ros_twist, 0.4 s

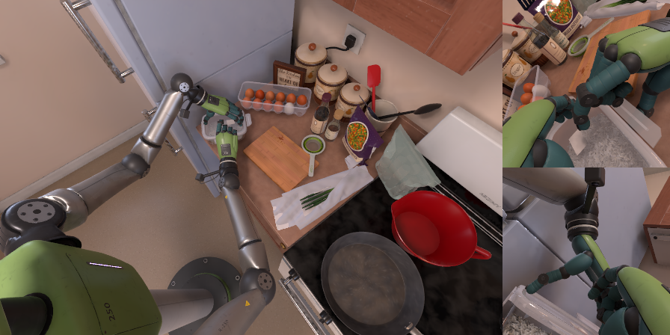R 599 292 83, 52 69 -50, 30 39 87, 41, tips 15 8 117, 15 86 118, 6 44 74, -10 40 66, -22 39 60. L 625 331 73, 1 0 -100, -71 70 0, 96, tips 13 24 116, 21 -118 116, 3 -118 118, -12 -119 114, -28 -115 94. Camera 368 -218 830, 25 38 -89, 75 -66 -8

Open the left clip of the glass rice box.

right_twist: {linear: {x: -0.030, y: -0.045, z: 0.023}, angular: {x: 0.00, y: 0.00, z: 0.00}}
right_gripper: {position: 0.041}
right_thumb: {thumb_x: 0.000, thumb_y: -0.003, thumb_z: 0.000}
right_index: {index_x: 0.000, index_y: 0.000, index_z: 0.000}
right_middle: {middle_x: 0.000, middle_y: 0.000, middle_z: 0.000}
right_ring: {ring_x: 0.000, ring_y: 0.000, ring_z: 0.000}
right_little: {little_x: 0.000, little_y: 0.000, little_z: 0.000}
left_twist: {linear: {x: 0.002, y: -0.001, z: 0.000}, angular: {x: 0.00, y: 0.00, z: 0.00}}
left_gripper: {position: 0.096}
left_thumb: {thumb_x: 0.005, thumb_y: 0.002, thumb_z: 0.000}
left_index: {index_x: 0.000, index_y: 0.000, index_z: 0.000}
left_middle: {middle_x: 0.000, middle_y: 0.000, middle_z: 0.000}
left_ring: {ring_x: 0.000, ring_y: 0.000, ring_z: 0.000}
left_little: {little_x: 0.000, little_y: 0.000, little_z: 0.000}
